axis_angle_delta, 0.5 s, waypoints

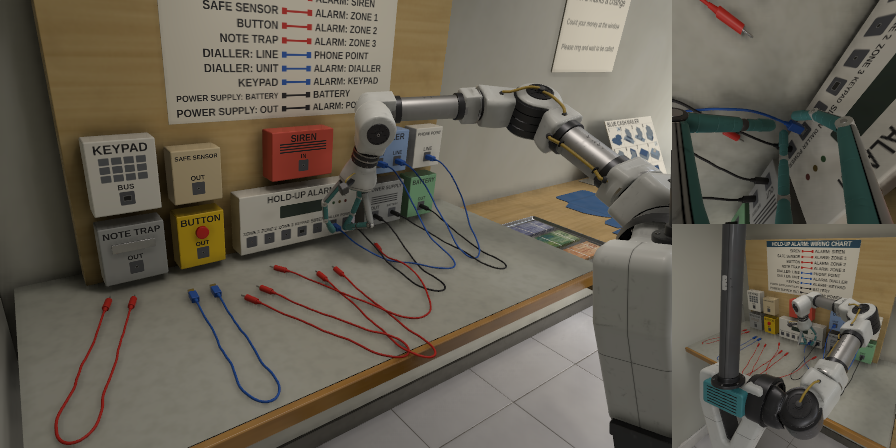R 720 -1 48, 34 -5 -94, 93 -13 34, 26, tips 0 -19 167, 17 10 200, -18 10 200. Base. Camera -26 717 495, 67 -63 -39, -67 -74 5

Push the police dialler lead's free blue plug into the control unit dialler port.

position: 0.0 0.0 0.0; rotation: 0.47 0.79 -0.40 0.1; gripper: 0.1; thumb: 0.0 0.0 0.0; index: -1.9 -1.0 -0.5; middle: 1.8 -0.9 -0.5
base: 0.0 0.0 0.0
